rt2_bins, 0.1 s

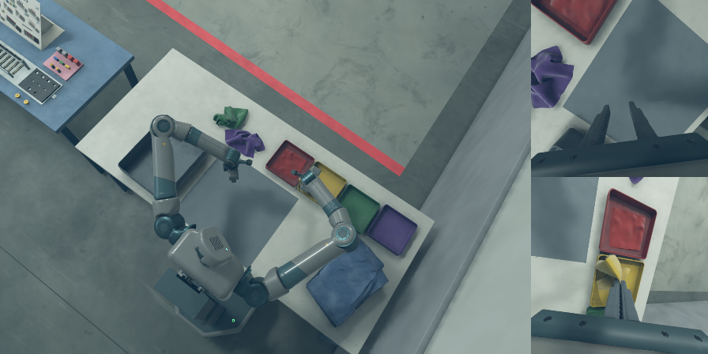R 713 -130 991, 37 2 -93, 93 5 37, 2. L 491 219 962, 0 0 -100, -71 -70 0, 44. Base. Camera -59 -267 2976, 30 16 -94, 58 -81 5

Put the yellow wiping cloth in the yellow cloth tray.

0 128 128 128 128 128 128 244 128 128 128 128 128 128 167 128 128 128
